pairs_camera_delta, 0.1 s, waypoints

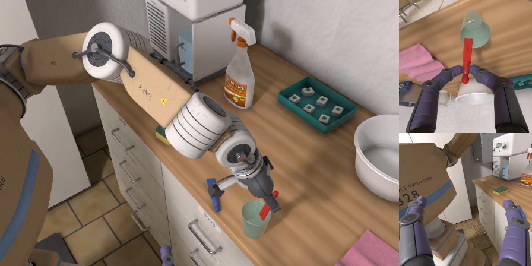R -117 197 546, -40 -60 69, 90 -11 42, 126, tips 0 -74 146, 0 74 147. L 145 132 756, 42 52 74, -33 -67 66, 9, tips 0 14 146, 0 -11 146. Camera 784, 0 -70 -71

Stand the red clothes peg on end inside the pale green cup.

R: position x=+0 y=+0 z=+0 | L: position x=-1 y=+22 z=+23 rotation rx=-0.2 ry=+0.1 rz=-0.4 grip=-9 thumb thumb_x=+0 thumb_y=-3 thumb_z=-1 index index_x=+0 index_y=+5 index_z=-2
